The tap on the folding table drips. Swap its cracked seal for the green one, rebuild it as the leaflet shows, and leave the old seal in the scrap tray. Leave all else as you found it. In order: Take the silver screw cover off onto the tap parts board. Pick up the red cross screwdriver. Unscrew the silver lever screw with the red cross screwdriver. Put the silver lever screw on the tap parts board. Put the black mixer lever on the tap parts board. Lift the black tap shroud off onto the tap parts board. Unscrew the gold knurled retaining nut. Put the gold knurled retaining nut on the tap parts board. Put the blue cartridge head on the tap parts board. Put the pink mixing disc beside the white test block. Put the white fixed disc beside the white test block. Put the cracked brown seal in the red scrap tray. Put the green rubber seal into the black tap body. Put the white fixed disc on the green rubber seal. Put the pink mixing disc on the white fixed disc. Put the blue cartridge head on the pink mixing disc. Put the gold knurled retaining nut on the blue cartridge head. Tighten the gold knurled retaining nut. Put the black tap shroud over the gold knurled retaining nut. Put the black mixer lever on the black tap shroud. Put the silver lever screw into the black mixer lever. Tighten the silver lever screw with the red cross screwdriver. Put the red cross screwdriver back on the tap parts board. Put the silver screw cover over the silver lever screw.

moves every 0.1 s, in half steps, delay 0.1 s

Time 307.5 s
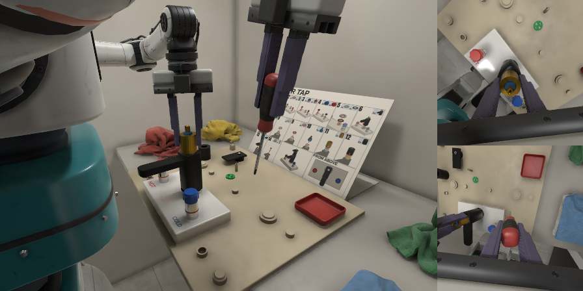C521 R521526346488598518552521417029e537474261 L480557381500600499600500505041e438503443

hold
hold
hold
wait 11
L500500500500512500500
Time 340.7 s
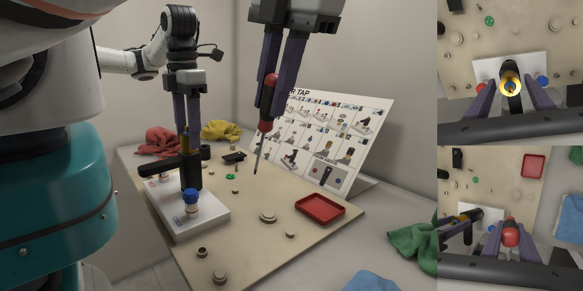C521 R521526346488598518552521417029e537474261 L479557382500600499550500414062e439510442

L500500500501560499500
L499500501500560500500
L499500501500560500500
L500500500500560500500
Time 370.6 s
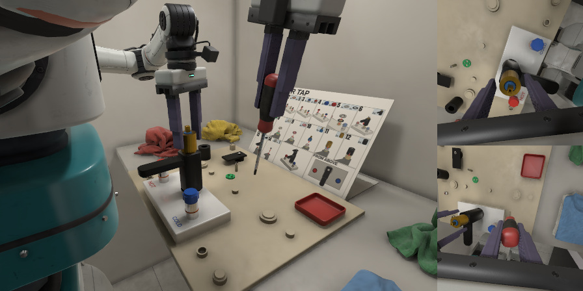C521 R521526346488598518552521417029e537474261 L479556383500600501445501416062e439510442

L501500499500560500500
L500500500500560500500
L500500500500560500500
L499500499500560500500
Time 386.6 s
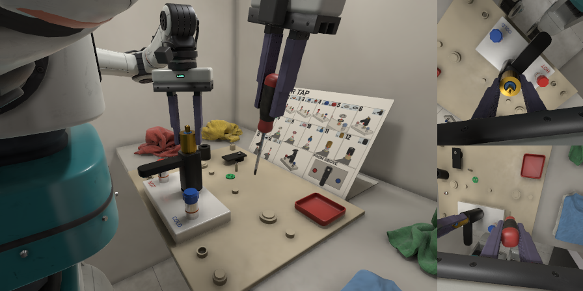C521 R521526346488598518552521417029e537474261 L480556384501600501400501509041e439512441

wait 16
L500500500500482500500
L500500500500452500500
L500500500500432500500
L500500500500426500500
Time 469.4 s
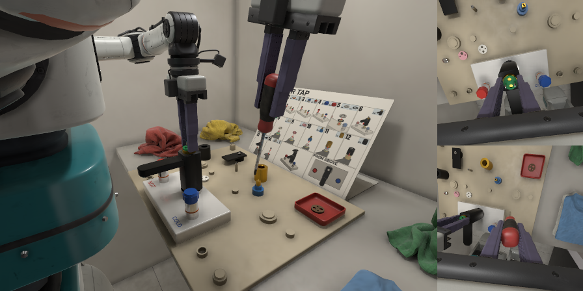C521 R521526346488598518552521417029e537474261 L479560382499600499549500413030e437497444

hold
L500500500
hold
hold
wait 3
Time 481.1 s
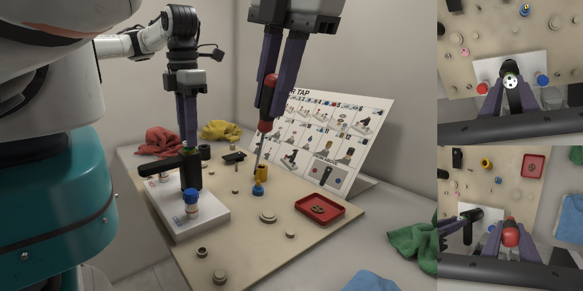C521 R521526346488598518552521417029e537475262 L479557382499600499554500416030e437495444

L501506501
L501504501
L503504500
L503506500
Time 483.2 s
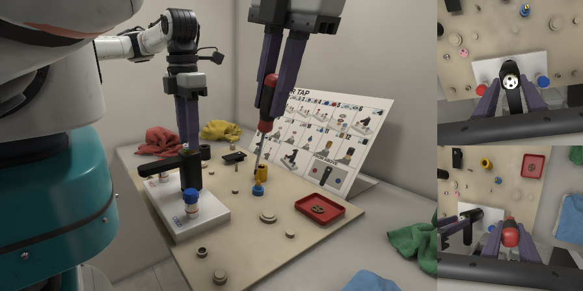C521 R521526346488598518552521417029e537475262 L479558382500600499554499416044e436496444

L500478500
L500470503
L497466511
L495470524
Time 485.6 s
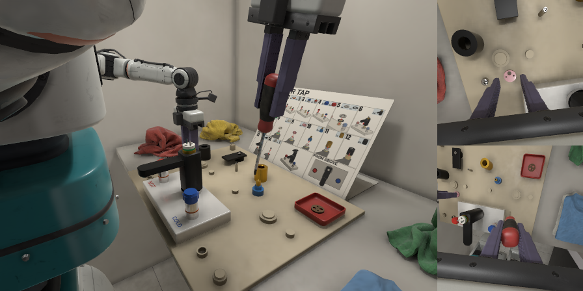C521 R521526346488598518552521417029e537475262 L473590424499600499554500416044e405510452

L500522497
L500516497
L501508499
hold
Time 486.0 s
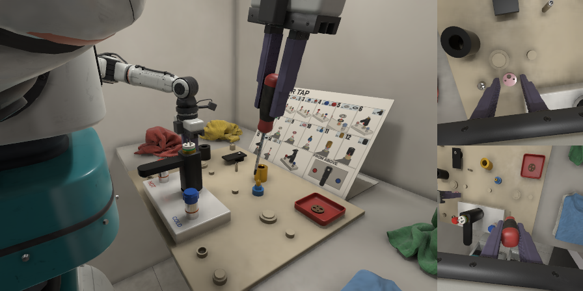C521 R521526346488598518552521417029e537475262 L473595424500600499554499416044e405513452

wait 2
L499500501
L499504501
L500506500
L501504499
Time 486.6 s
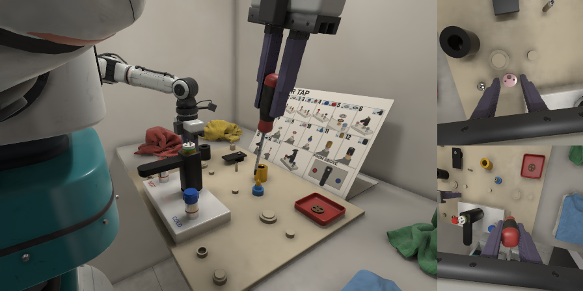C521 R521526346488598518552521417029e537475262 L473596424500600499554499416044e405513452

L503504500
L501506501
L501506501
L501506501
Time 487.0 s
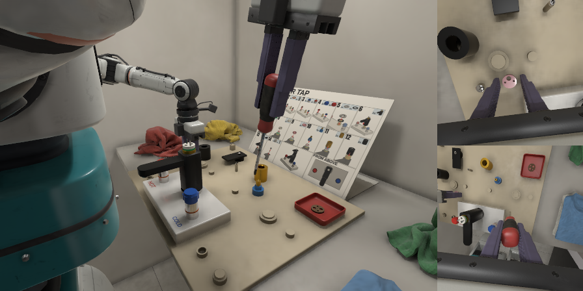C521 R521526346488598518552521417029e537475262 L474597424500600499554500416044e405513452

hold
L500502500
hold
hold
L500500500500500500493
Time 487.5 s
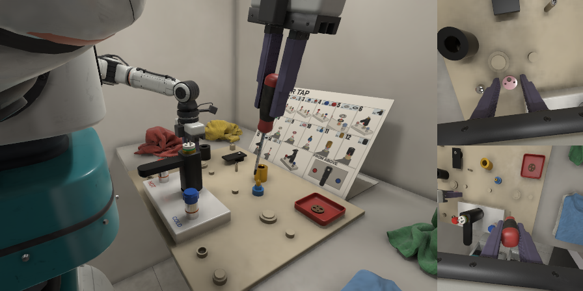C521 R521526346488598518552521417029e537475262 L474598424500600499554500416044e406514452

hold
hold
L500500500500500500504
hold
L500500500500500500493
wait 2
L500500500500500500504
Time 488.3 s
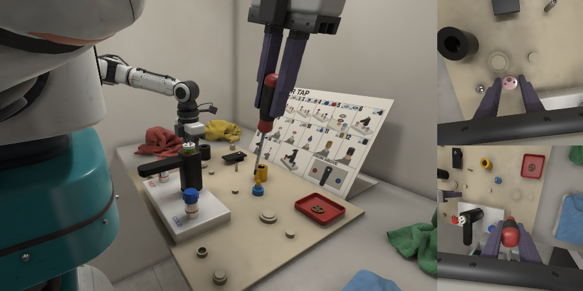C521 R521526346488598518552521417029e537475262 L474598424500600499554500416038e406514452

hold
L500500500500500500493
hold
hold
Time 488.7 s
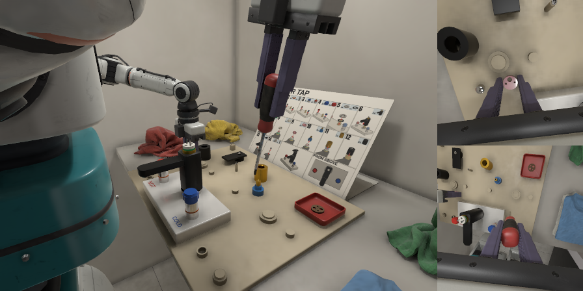C521 R521526346488598518552521417029e537475262 L474598424500600499554500416032e406514452

hold
hold
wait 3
L500494500
L497486500
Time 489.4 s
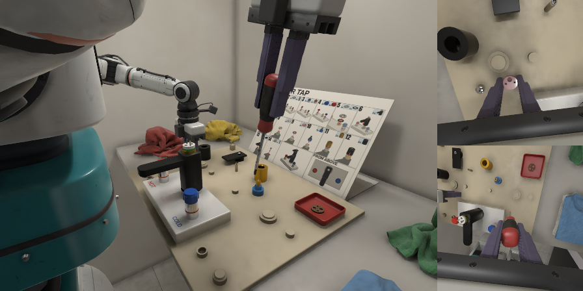C521 R521526346488598518552521417029e537475262 L474598424500600499554500416030e406514452

L497478500
L499472499
L500462500e500478503
L500452500
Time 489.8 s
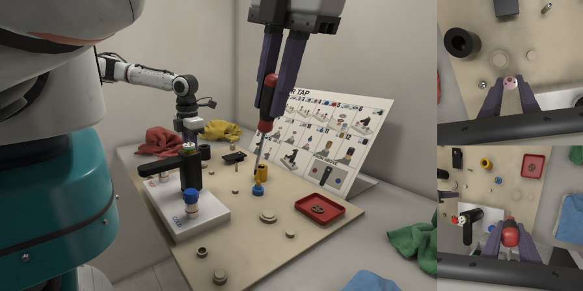C521 R521526346488598518552521417029e537475262 L473592424500600499554499416030e405512452

L500444500
L500440500
L500440494
L503438489
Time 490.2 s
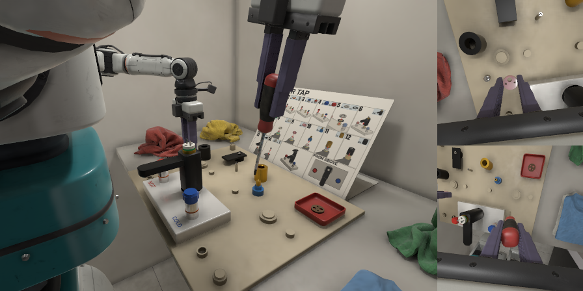C521 R521526346488598518552521417029e537475262 L473580424500600499554499416030e404507452

L505438482
L505436479
L503438480
L502440479
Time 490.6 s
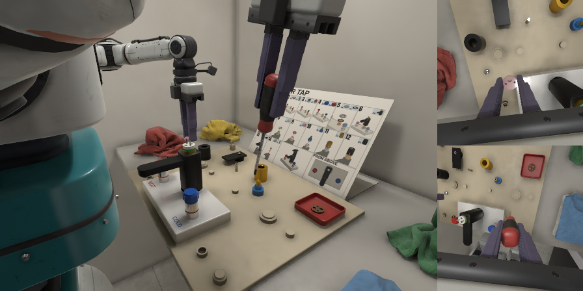C521 R521526346488598518552521417029e537475262 L474566420500600500554500416030e406503453

L502442473
L506444466e531470495
L507452458
L504462449500502500500
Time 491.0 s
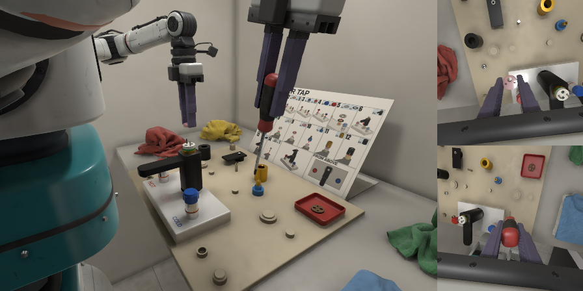C521 R521526346488598518552521417029e537474262 L475553414500600500554500416030e411498452

L504476444
L506482442
L507488438
L507492432
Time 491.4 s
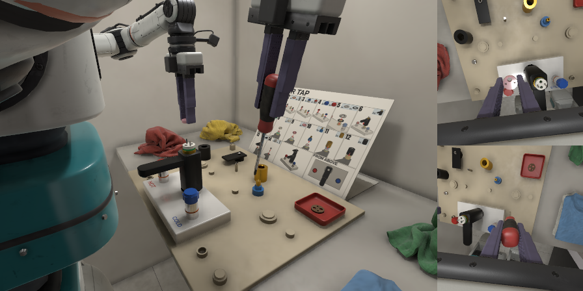C521 R521526346488598518552521417029e538474261 L476548401500600500553500415030e420494450

L507494435e550484480
L506496439e544484480
L504504446
L502512456
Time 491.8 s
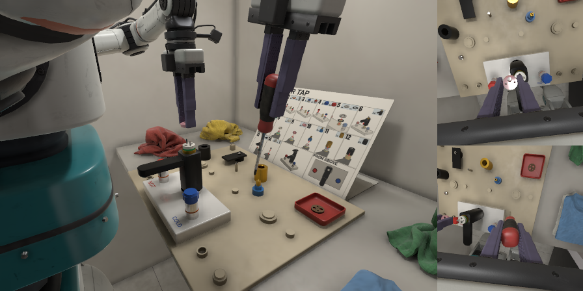C521 R521526346488598518552521417029e537474261 L478547387500600500553500415030e431491446

L501520475
L502526493
L503522500
L503516500500502500500
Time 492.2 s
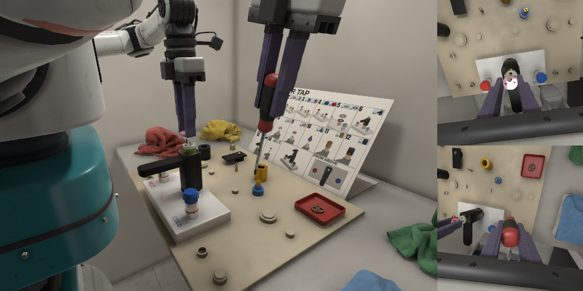C521 R521526346488598518552521417029e537475262 L478551383500600500553500415030e436492444

hold
L500502500
hold
hold
hold
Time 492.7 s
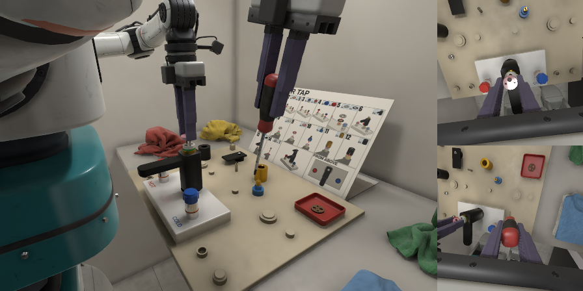C521 R521526346488598518552521417029e537475262 L478553383500600500553500415030e436493444

L501500499
L501502499
L503502497
L503502497
hold
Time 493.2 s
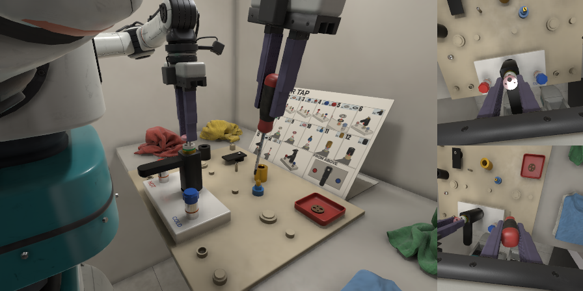C521 R521526346488598518552521417029e537475262 L479553382500600500553500415030e437494444

L501500499
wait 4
L499502501
hold
hold
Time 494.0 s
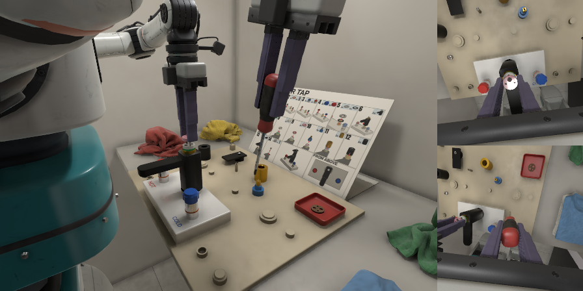C521 R521526346488598518552521417029e537475261 L479553382500600500553500415030e437494443

L501502501
L501504501
L501504501
L500504500
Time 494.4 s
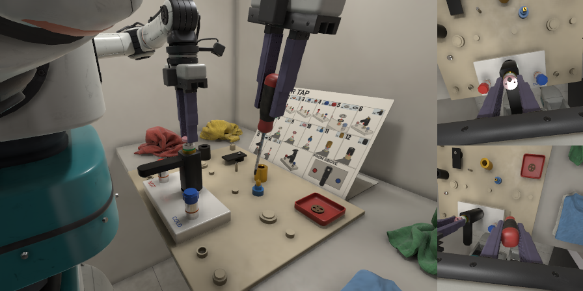C521 R521526346488598518552521417029e537475261 L479554382500600500553500415030e437494444

L500506500
L500508500
L500506500
L500506500
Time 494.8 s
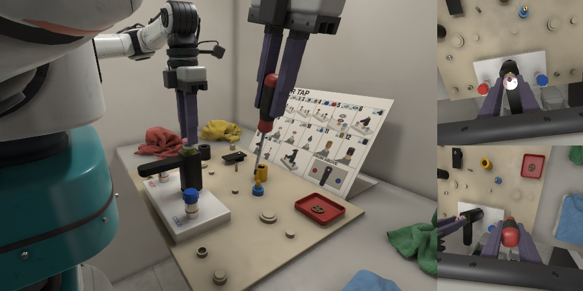C521 R521526346488598518552521417029e537475262 L479555382500600500553500415030e437495444

L501506499
L503506500
L503506500
L500506500
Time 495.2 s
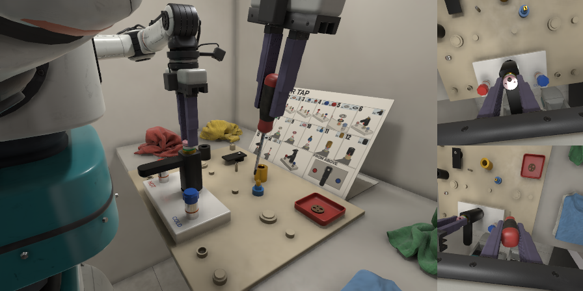C521 R521526346488598518552521417029e537475262 L479557382499600500553500415030e437495444

L500506500
L500500500
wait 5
L501500499500500500516
hold
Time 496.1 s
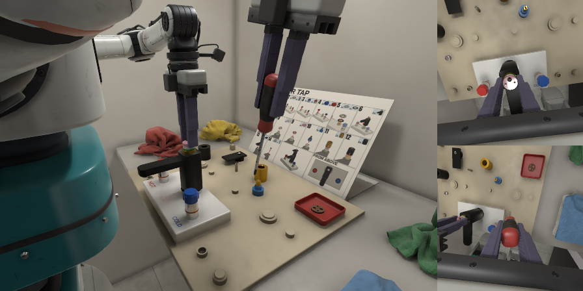C521 R521526346488598518552521417029e537475262 L479557382500600500553500415030e437496444

hold
hold
hold
hold
L500494503
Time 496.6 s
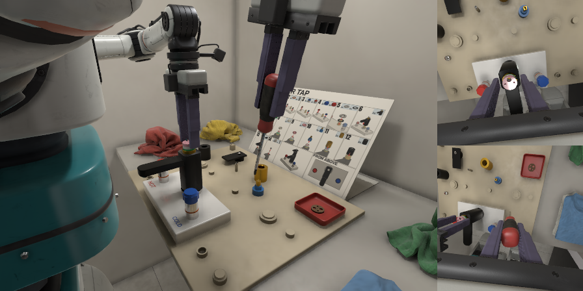C521 R521526346488598518552521417029e537475261 L479557382500600500553500415046e437496444

L500488503
L499480501
L501472501
L511468503
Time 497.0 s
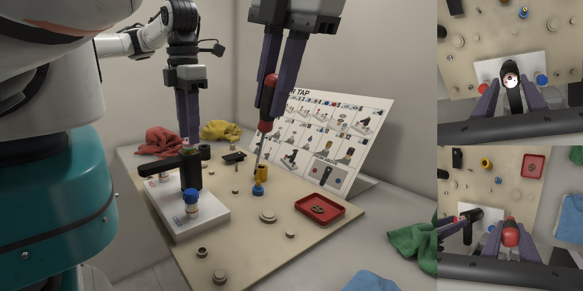C521 R521526346488598518552521417029e537475262 L479553382500600500553500415046e437494444

L523472503
L541486505500498500500
L555500505
L562508507
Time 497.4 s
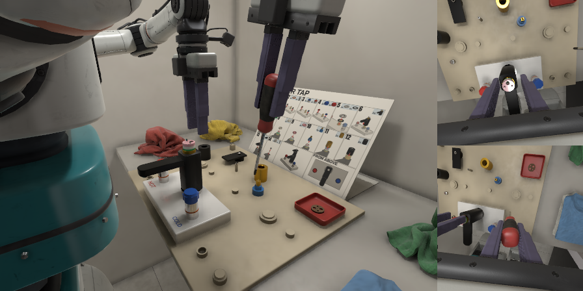C521 R521526346488598518552521417029e537475262 L486549383499600500553500415046e439492442

L565508510
L563508514
L562510516
L562514513
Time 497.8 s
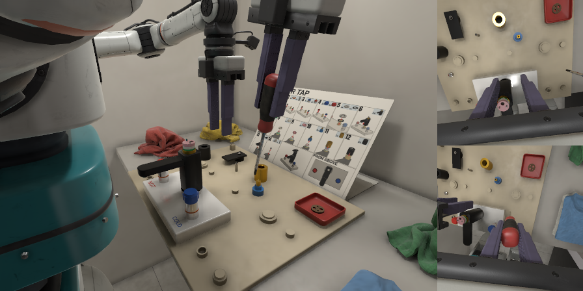C521 R521526346488598518552521417029e537474262 L500551386499600499553500415046e446493438

L559520510
L554528510
L551534510
L545544507e519514482
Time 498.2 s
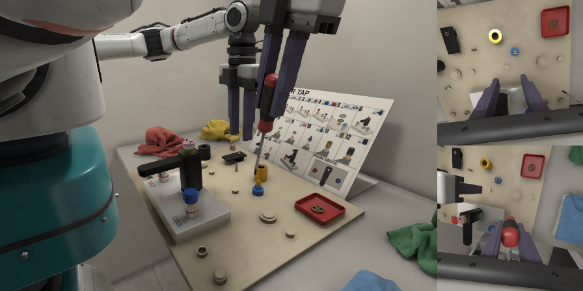C521 R521526346488598518552521417029e537474262 L513556388499600499553500415046e453495433

Re500500500 L538554505e517518483
L534554501
L530554496
L521560499
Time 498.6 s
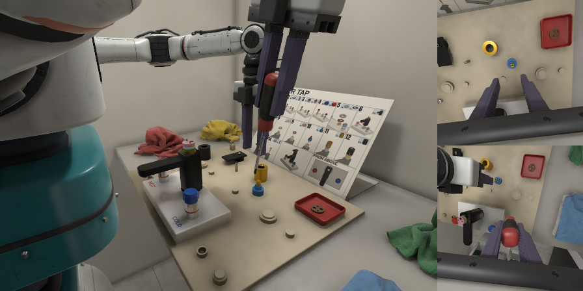C521 R521526346488598518552521417029e537474262 L521567389499600499553500415046e457500428

L517560500
L511562503
L508562503
L506556503
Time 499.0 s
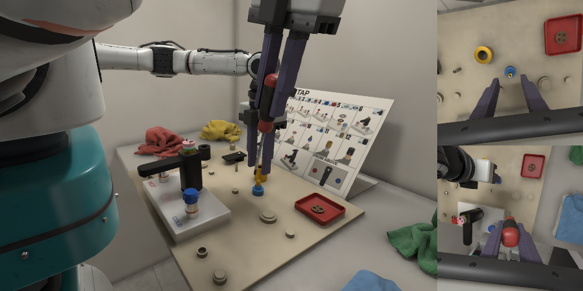C521 R521526346488598518552521417029e537475262 L525581389499600500553500415046e459507426

L500548500e500518497
L499540499500498500500
L499530499
L500522500
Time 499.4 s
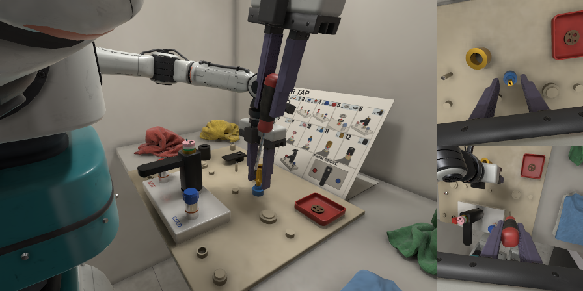C521 R521526346488598518552521417029e537475261 L525591389499600500554500416046e460512424

L501514501
L501506501
L500502500
hold
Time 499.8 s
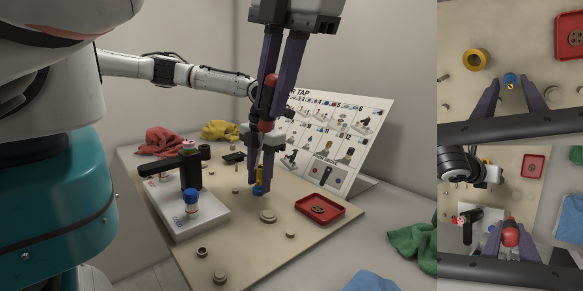C521 R521526346488598518552521417029e537475262 L525594390499600500554500416046e460514424

hold
L500502500
L500506500
L500508497
L500508497
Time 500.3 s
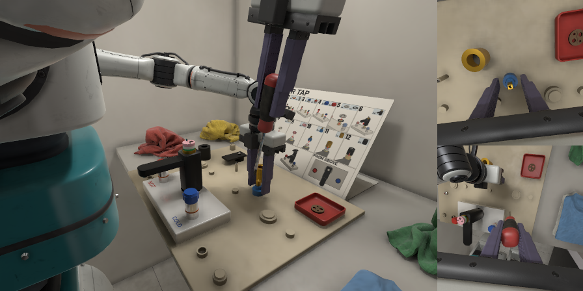C521 R521526346488598518552521417029e537475262 L525595389499600500554500416046e460514424

L499508499
L499508499
L500508500
L501508499
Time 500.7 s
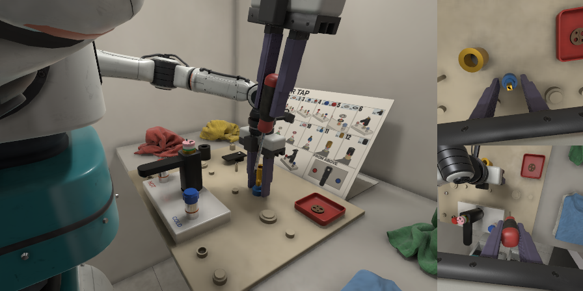C521 R521526346488598518552521417029e537475262 L525596389499600500554500416046e460515423

L501506499
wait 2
L500500500500500500460
L500500500500500500460
L500500500500500500460
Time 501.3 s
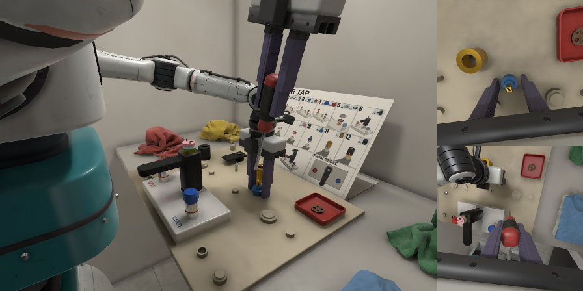C521 R521526346488598518552521417029e537475262 L525598389499600500554500416046e460516423

hold
L500500500500500500466
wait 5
L500496500
L499490501
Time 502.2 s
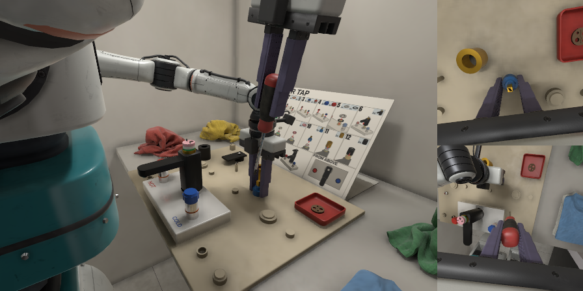C521 R521526346488598518552521417029e537475262 L525598389499600500554500416032e460516423

L499480501
L500472500
L500464500
L499456501
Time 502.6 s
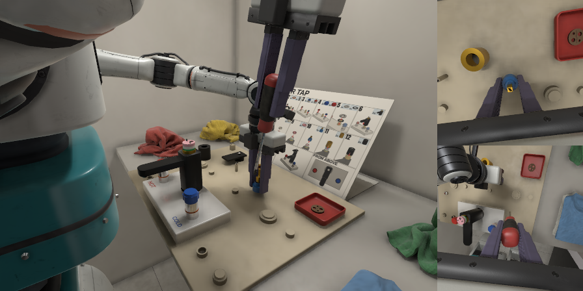C521 R521526346488598518552521417029e537475262 L525594389499600500554500416032e460514424

L499448501e498468507
L497444500
L492438500
L486438500
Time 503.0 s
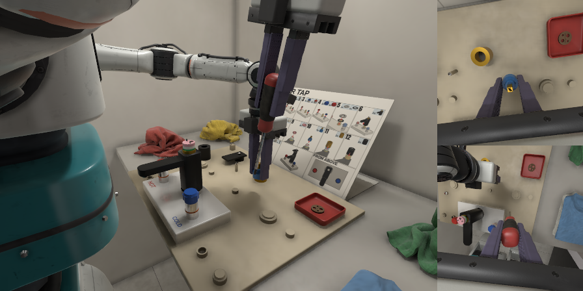C521 R521526346488598518552521417029e537474261 L525582389500600500554500416032e459508425

L484438501
L482442501
L479442501
L477440502e486466514
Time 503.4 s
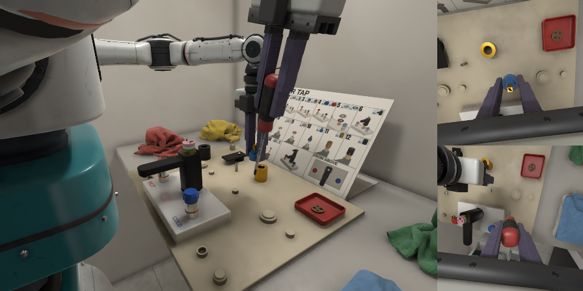C521 R521526346488598518552521417029e537474261 L521569389500600500554500416032e457502428

L472442502
L466446499
L460452496
L455458493
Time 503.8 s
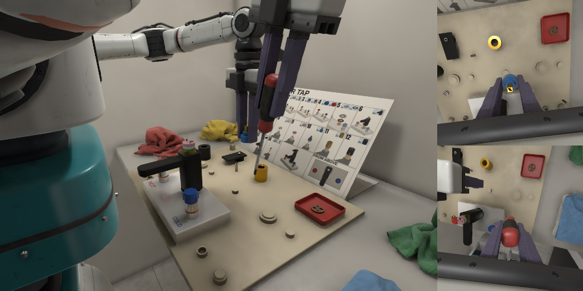C521 R521526346488598518552521417029e537474261 L515556390500600500554500416032e454495432

L451466492
L446476490
L441486487
L438492487e470492521
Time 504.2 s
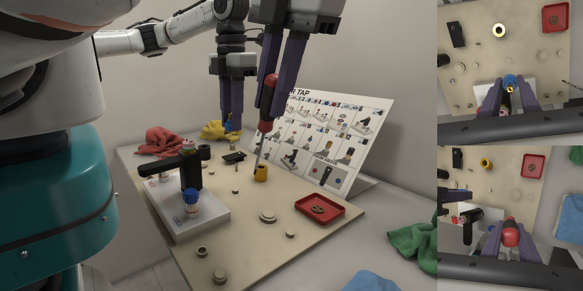C521 R521526346488598518552522417029e537474261 L504548388500600500554500416032e448492436

L438494487
L441496487499498501500
L441496487
L444498487
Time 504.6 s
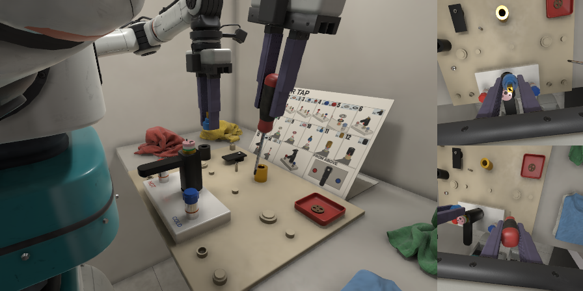C521 R521526346488598518552522417029e537475262 L490547385500600500554500416032e442491441

L452506488
L463516491
L479522495
L493524498
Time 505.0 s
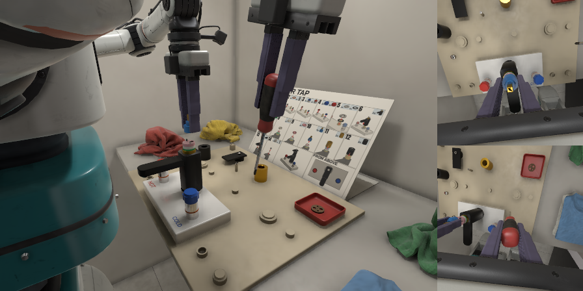C521 R521526346488598518552521417029e537475261 L480548382500600499555500416032e437492443

L499520501
L499514501
hold
hold
